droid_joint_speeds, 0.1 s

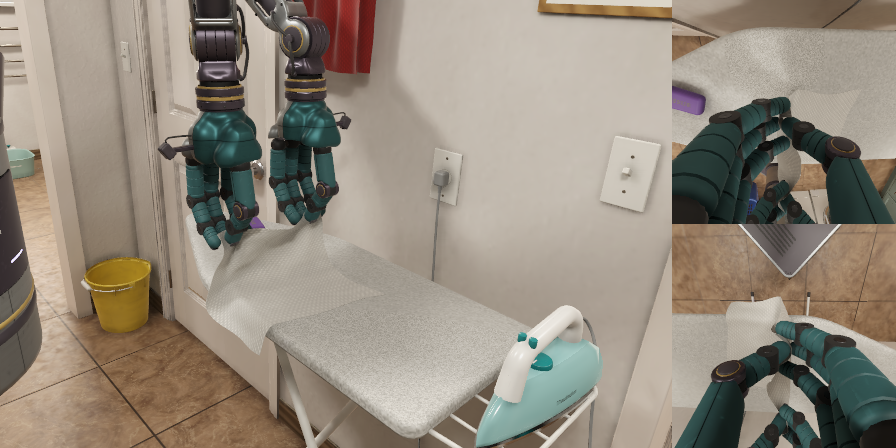R joints -40 76 17 98 -59 40 -32, 391 350 1010, 4 -4 -100, -71 70 -6, 0, tips 0 -5 230, 37 -1 232, 0 20 236, -37 0 233. L joints 70 52 45 112 97 -45 -16, 528 488 1009, 4 -4 -100, 71 -70 6, 0, tips 0 10 231, 37 -2 232, 0 -15 237, -37 -1 232. Torso joints 379. Camera 610 -592 1427, -2 92 -38, 100 3 4

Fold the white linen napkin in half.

[0.01, -0.01, -0.01, 0.01, 0.00, -0.01, 0.00, 1.00, 0.000, 0.000, 0.000, 0.000, 0.000, 0.000, 0.000, 0.000, 0.000, 0.000, 0.000, 0.000, -0.01, 0.00, 0.02, -0.02, 0.02, -0.02, -0.02, 1.00, 0.000, 0.000, 0.000, 0.000, 0.000, 0.000, 0.000, 0.000, 0.000, 0.000, 0.000, 0.000, -0.002]
